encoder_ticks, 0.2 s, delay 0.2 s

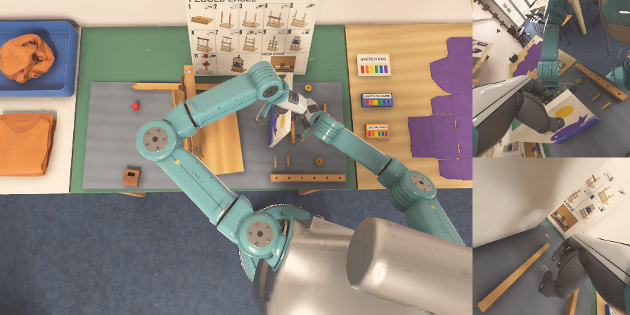R joints 63 -16 -86 52 29 -54 51, 497 184 24, 0 0 -100, 87 50 0, 15, tips 17 26 106, 17 68 107, 6 43 74. L joints 90 71 -80 117 104 -68 -27, 406 256 239, -5 11 -99, -32 94 12, 32, tips 15 -23 125, 24 -70 125, 7 -70 126. Torso joints 330. Base. Camera 83 302 1154, 17 5 -98, 33 -94 0
2769,1863,1068,2639,2373,1430,2627,15,17,26,106,17,68,107,6,43,74,3077,2858,1137,3383,3233,1275,1743,32,15,-23,125,24,-70,125,7,-70,126,330,0,0,2048

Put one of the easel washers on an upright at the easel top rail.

2747,1845,1062,2582,2360,1473,2619,15,17,26,106,17,68,107,6,43,74,3077,2858,1137,3383,3233,1276,1743,32,16,-23,125,24,-71,125,7,-70,125,330,0,0,2048
